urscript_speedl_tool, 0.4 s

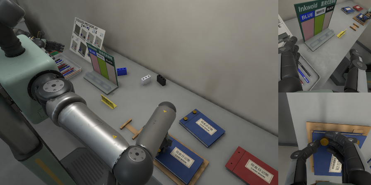R 70 844 432, -1 100 0, 57 1 82, 18, tips 0 -19 145, 23 10 145, 0 17 147, -23 11 145. L -569 638 1033, 85 51 -10, -3 -13 -99, 126, tips 0 76 145, 23 -74 147, 0 -74 147, -23 -74 147. Base. Camera 900, -3 71 71, 100 4 0

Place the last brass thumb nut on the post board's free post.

speedl(in_tool([0.003, -0.003, 0.000, 0.01, -0.01, 2.17]), a=5) # right
rq_move(249) # right
set_thumb([0.000, 0.003, -0.002]) # right
set_index([0.000, 0.000, 0.000]) # right
set_middle([0.000, -0.003, 0.000]) # right
set_ring([0.000, 0.000, 0.000]) # right
speedl(in_tool([0.000, 0.001, -0.001, 0.00, 0.00, 0.00]), a=5) # left
rq_move(0) # left
set_thumb([0.000, 0.000, 0.000]) # left
set_index([0.000, 0.000, 0.000]) # left
set_middle([0.000, 0.000, 0.000]) # left
set_ring([0.000, 0.000, 0.000]) # left
set_base([0.000, 0.000, 0.000])
